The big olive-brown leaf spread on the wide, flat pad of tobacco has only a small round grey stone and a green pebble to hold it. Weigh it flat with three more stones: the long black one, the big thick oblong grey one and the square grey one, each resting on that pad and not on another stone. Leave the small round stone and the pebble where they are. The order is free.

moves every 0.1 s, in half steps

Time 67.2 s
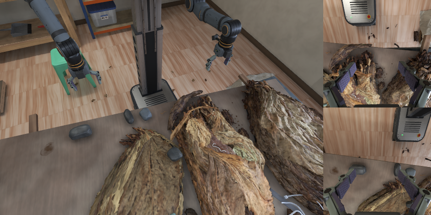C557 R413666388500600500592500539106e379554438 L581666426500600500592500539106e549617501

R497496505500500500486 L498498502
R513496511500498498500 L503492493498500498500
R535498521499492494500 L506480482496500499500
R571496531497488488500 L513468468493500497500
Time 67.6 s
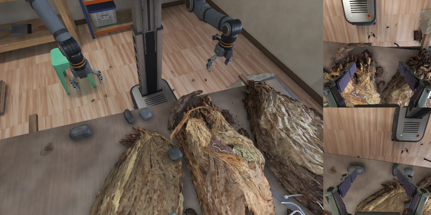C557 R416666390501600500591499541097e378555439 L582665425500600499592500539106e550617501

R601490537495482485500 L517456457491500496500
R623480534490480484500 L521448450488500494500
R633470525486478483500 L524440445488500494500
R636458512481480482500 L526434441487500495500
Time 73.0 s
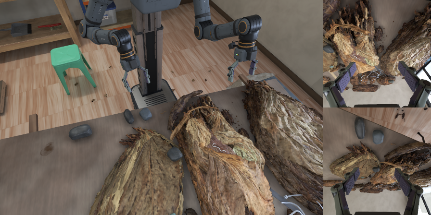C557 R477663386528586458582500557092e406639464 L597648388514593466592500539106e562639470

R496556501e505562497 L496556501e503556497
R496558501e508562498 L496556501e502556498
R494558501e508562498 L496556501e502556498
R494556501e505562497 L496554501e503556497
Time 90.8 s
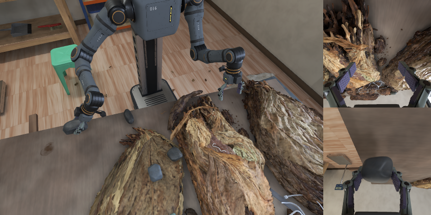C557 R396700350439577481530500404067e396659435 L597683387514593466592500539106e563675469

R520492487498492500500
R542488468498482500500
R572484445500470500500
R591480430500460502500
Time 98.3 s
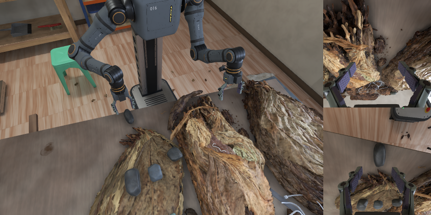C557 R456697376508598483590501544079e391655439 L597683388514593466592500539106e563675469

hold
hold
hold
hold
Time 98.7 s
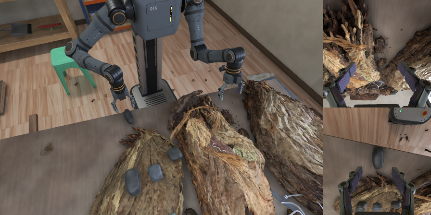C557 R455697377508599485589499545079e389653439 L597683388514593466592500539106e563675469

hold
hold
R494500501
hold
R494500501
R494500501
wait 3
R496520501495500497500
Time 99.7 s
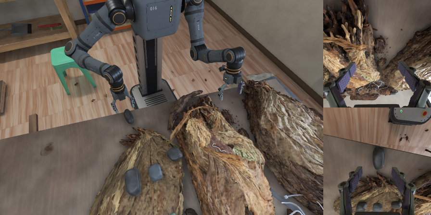C557 R455698377508599485589499545079e389653439 L597683388514593466592500539106e563675469

R498542500491500496500
R498568500487500495500
R498582500486500493500
R498582500
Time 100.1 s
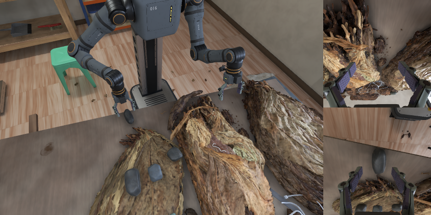C557 R455708377511597479589500545079e390657444 L597683388514593466592500539106e563675469

R498572502
R498554502
R498536502
R498520502
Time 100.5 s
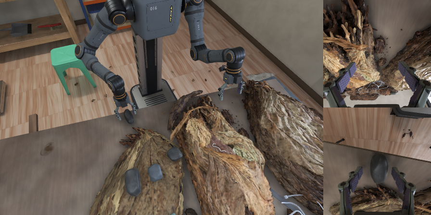C557 R456717376512597477589500545079e394664451 L597683388514593466592500539106e563675469

hold
hold
R496500501
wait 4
R498498500
hold
hold
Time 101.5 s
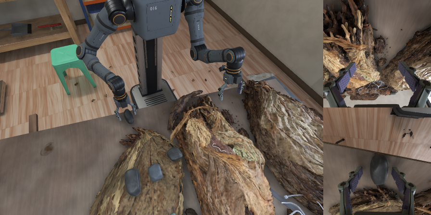C557 R456717376512597477589500545079e396666451 L597683388514593466592500539106e563675469

hold
R498500500500500500460
R498500500500500500460
R498500500500500500460
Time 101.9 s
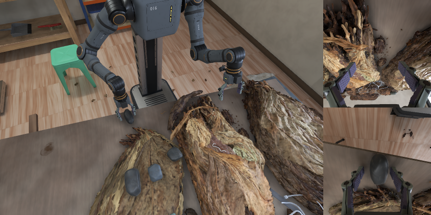C557 R456717376512597477589500545071e396666451 L597683388514593466592500539106e563675469

R496498501500500500460
hold
hold
hold
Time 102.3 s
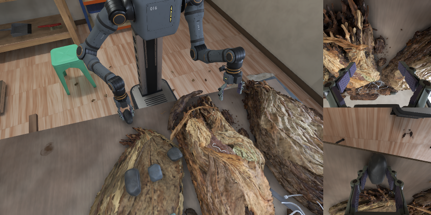C557 R456717376512597478589500545047e396666451 L597683388514593466592500539106e563675469

hold
R496488501
R496466501
R498432500
R498394500
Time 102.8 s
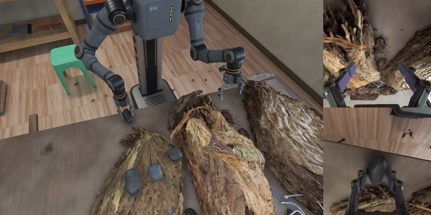C557 R456714376511597477589500545046e393663449 L597683387514593466592500539106e563675469

R498392502
R497422505
R497458505
hold
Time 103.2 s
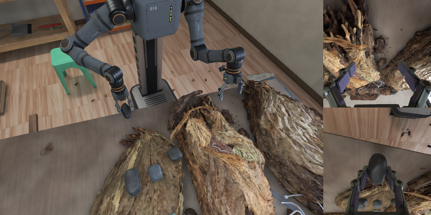C557 R456701376511597477589500545046e385647440 L597683388514593466592500539106e563675469

hold
hold
hold
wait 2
R495498505
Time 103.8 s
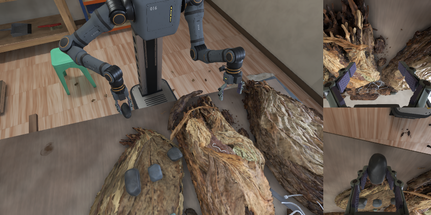C557 R456700376511597478589500545046e385647440 L597683388514593466592500539106e563675469

hold
hold
R495496503
R495496503
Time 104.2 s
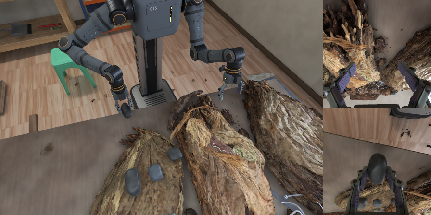C557 R456700376511597478589500545046e385646440 L597683388514593466592500539106e563675469

hold
hold
R507492478498500498500
R520486452
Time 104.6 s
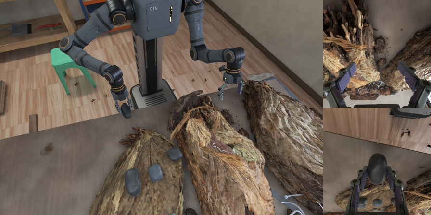C557 R456700376511597477589500545046e385647440 L597683388514593466592500539106e563675469

R541480421498502498500
R557476399500502500500
R571474387
R578470382500502500500
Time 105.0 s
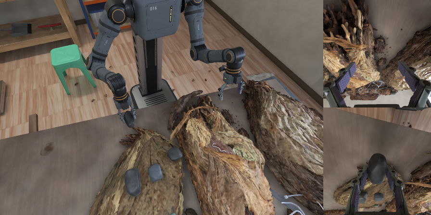C557 R464697358512597477590499544046e411672436 L597683387514593466592500539106e562675469

R578468382
R577468380498502500500
R575474378498502500500
R573486379
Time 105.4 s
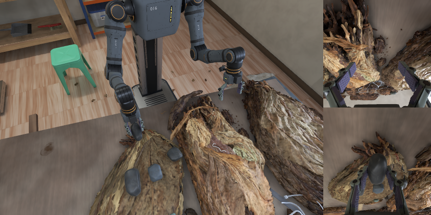C557 R475693339511597478591499542046e438673422 L597683388515593466592500539106e562676469

R565518391496502501500
R554552412
R534574443
R518578469
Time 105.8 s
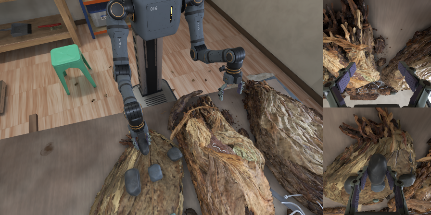C557 R483701325511597478591500542046e451667413 L597683387514593466592500539106e562676469

R506564488
R500544498
R498524500
hold
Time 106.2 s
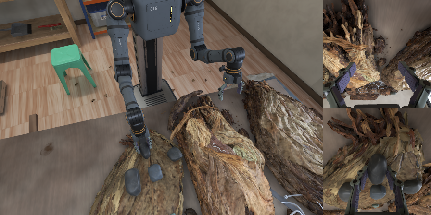C557 R484708324511597477591500542046e453668414 L597683388514593466592500539106e562676469

hold
hold
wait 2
R497500503500500500519
hold
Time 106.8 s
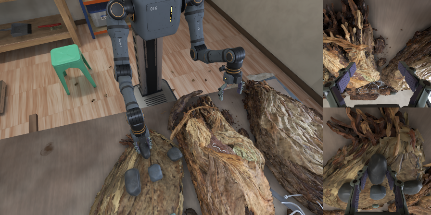C557 R484709324511597476591500542046e453668414 L597683388514593466592500539106e563676469

hold
hold
hold
hold
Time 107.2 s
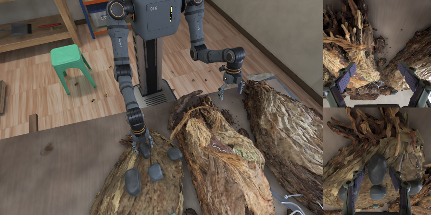C557 R484709324511597476591500542066e452668414 L597683388514593466592500539106e562676469

R498492500
R498480500
R498452502
R497418505
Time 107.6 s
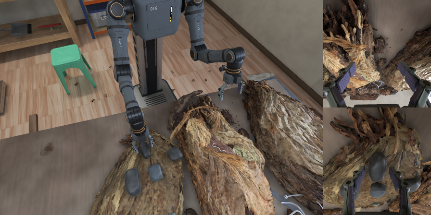C557 R484705324511597476591500542066e453668414 L597683388514593466592500539106e562676469

R492388512500500500540
R486368522
R483374533
R480394539
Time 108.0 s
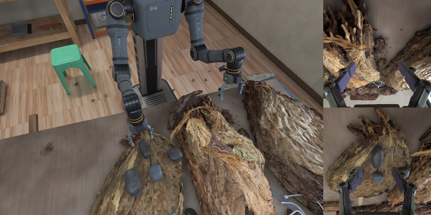C557 R483688327511596476591500542080e451665412 L597683388514593466592500539106e563676469

R481426535
R487458523502500500500
hold
hold
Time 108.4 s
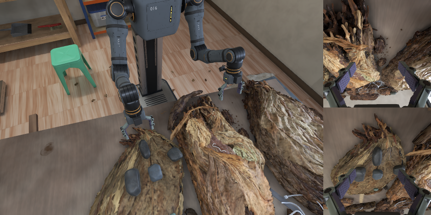C557 R481679331511597476591500542106e450665411 L597683388514593466592500539106e563676469

hold
hold
hold
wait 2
R498498500
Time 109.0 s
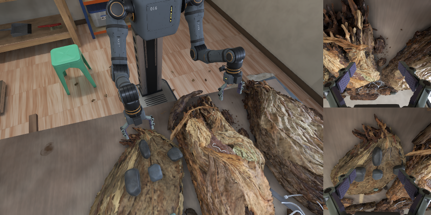C557 R481679331511597477591500542106e450665411 L597683388514593466592500539106e563676469

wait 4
R496500501
hold
hold
hold
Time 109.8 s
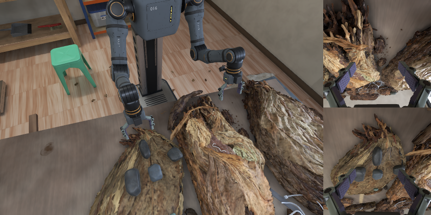C557 R481679331511597477591500542106e450664411 L597683388514593466592500539106e563676469

hold
hold
hold
hold
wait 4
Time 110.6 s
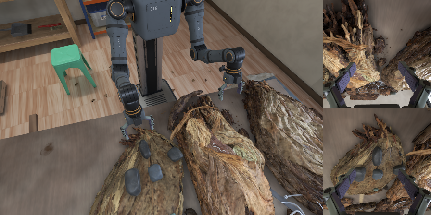C557 R481679331511597477591500542106e450664411 L597683388514593466592500539106e563676469

hold
hold
hold
hold
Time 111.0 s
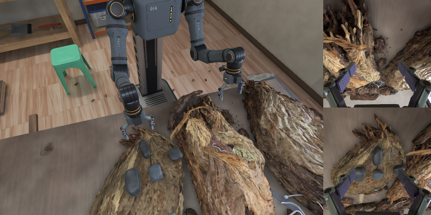C557 R481679331511597477591500542106e450664411 L597683388514593466592500539106e563676469

hold
hold
hold
hold
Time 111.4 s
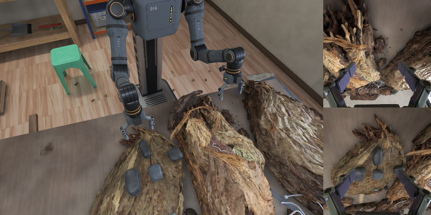C557 R481679331511597477591500542106e450664411 L597683388514593466592500539106e563676469

done
